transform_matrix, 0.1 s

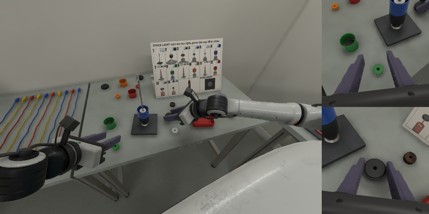R 489 -247 22, 64 30 -71, 42 -91 0, 48. L 442 34 82, 54 -46 -71, -64 -77 0, 50. Base. Head -25 46. Camera 143 -34 494, 63 -30 -72, -43 -90 0
right matrix: 0.642 0.421 0.640 0.489 0.297 -0.907 0.299 -0.247 0.706 -0.002 -0.708 0.022; gripper: 0.048
left matrix: 0.542 -0.642 0.542 0.442 -0.452 -0.767 -0.455 0.034 0.708 0.002 -0.706 0.082; gripper: 0.050
base: 0.000 0.000 0.000
head: -0.442 0.799

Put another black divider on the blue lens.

right matrix: 0.642 0.422 0.640 0.489 0.297 -0.907 0.299 -0.247 0.706 -0.002 -0.708 0.029; gripper: 0.044
left matrix: 0.545 -0.640 0.541 0.442 -0.452 -0.768 -0.454 0.034 0.706 0.002 -0.708 0.082
